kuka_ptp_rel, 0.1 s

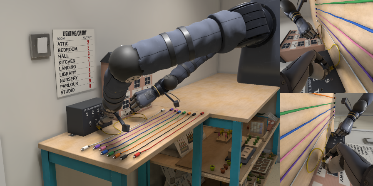R joints 78 26 -118 83 -18 -13 45, 637 -23 819, 76 4 -64, -5 100 1, 1, tips 15 35 124, 16 57 126, 7 44 67, -10 41 60, -21 40 54. L joints 69 47 -105 86 -32 -5 46, 645 190 819, 79 6 -61, -8 100 0, 0, tips 15 -39 123, 16 -54 125, 7 -44 67, -10 -42 60, -21 -40 54. Torso joints 704. Base. Camera -181 1057 1199, 57 -79 -21, -81 -58 -1

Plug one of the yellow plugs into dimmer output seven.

R: GRIP(0.0)
L: PTP_REL {A1 -1.55, A2 0.30, A3 2.58, A4 -0.86, A5 -1.30, A6 3.09, A7 -0.82}
L: GRIP(8.3)
L: SET_thumb({thumb_x -0.2, thumb_y 0.9, thumb_z 0.4})
